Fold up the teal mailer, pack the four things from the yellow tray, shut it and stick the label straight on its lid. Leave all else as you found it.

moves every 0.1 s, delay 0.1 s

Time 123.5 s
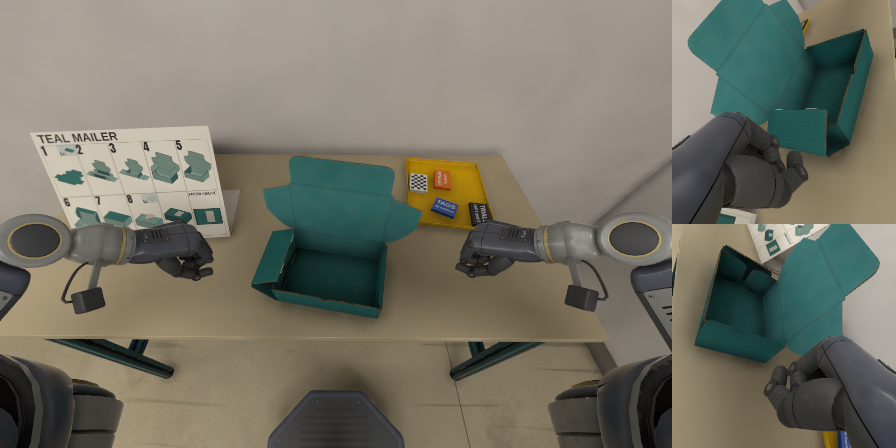C552 R564620315490599506418489556000t535565602i521542563m505541564r490538559l478538554e617596231 L434620315510599507418512445000t535450615i520465588m505461580r490466566l479464557e377585229 E500552

Lt484549505i501437522r498431547l493440545
Lt488530497i499466500r499444518l492437521
Lt494515496i499489497m500483499r500473501l497457498
Lm500489499r500488498l500483494
Ll501492496
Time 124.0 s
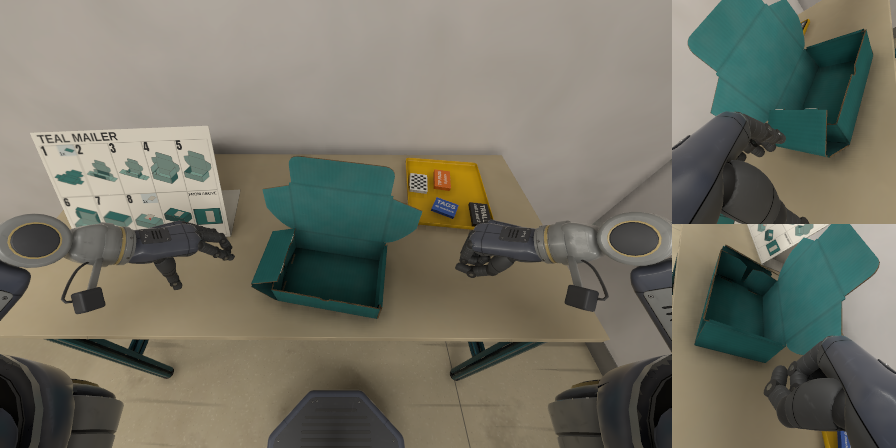C552 R564620315490599506418489556000t535565602i521542563m505541564r490538559l478538554e617596231 L434620315510599507418512445096t516510624i521398626m504399625r488400623l472401605e377585229 E500552

Rt499498502i500497505m500499501 Li500497499l500496498
Rt499485513i500494527m500498514r500498505l501499501
Rt492459523i501514553m500513543r500500531l502496517
Rt487444520i502553556m499547556r498525557l500508542
Rt485447509i503561536m499558543r497562555l495543551
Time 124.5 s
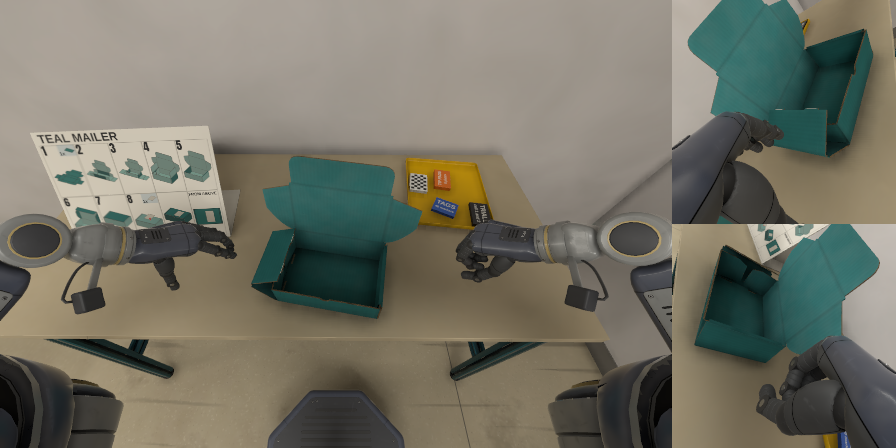C552 R564620315490599506418489556000t532538621i520542606m505543595r490534579l479533565e617596231 L434620315510599507418512445096t515512623i521394624m504394625r488394622l472396602e377585229 E500552

Rt488462499i500545508m499546518r498562531l492565531
Rt492479496i498520497m499521502l495556504
Rt495490497i498511497m500514499r500515498l498525495
Rr500510498l500509496
Ri500503499m500506500
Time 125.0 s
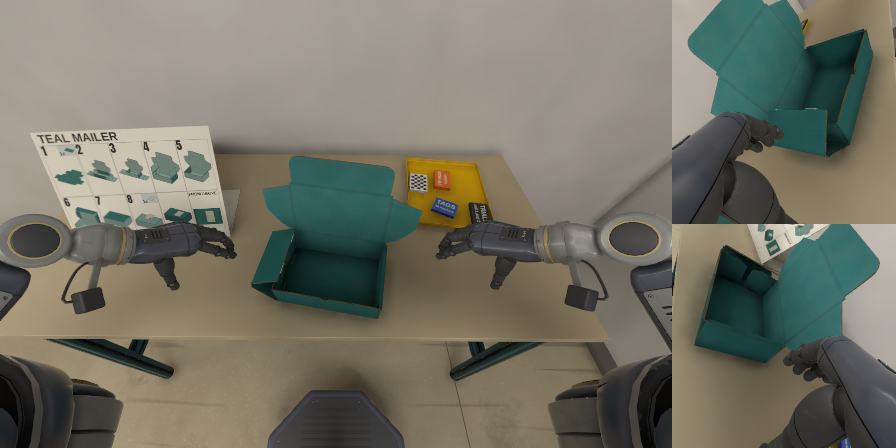C552 R564620315490599506418489556096t516489623i521604625m504603625r487601623l472600604e617596231 L434620315510599507418512445096t515512623i521394624m504394625r488394622l472396602e377585229 E500552

R496501500501498500500t500504501i500496501m500496500r500499499l499500500
R485505503502493499500t500508502m500497500l500499501
R472509507502487498500t500504501m500499500
R460512510503482497500t500506500i500494500m500493500r500495500l501495503
R452514511505479497500t500510500i500489500m500488500r500489500l501490504e498501548
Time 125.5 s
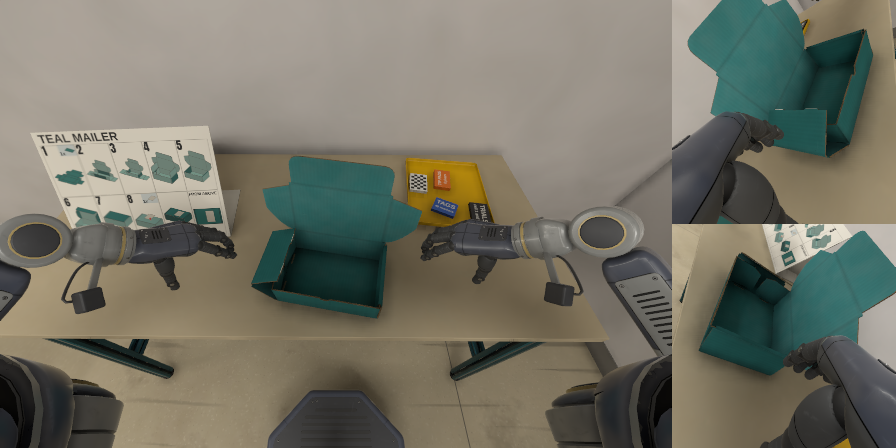C552 R552624318492599508409489539091t515495625i521600626m504602625r487600621l472599605e617598242 L434620315510599507418512445096t515512623i521394624m504394625r488394622l472396602e377585229 E500552

R450515512505477497500t500511500i500489500m500488500r500488500l500490504e495500552
R452516512505478496500t500511500i500489500m500488500r500488500l500492503e490501553
R456519510505480497500t500511500i500488500m500488500r500488500l500488501e486503547
R466523507504484498500t500511500i500489500m500488500r500488500l500488500
R482528504502492499500t500501500i500498500m500497500r500495500l500496499
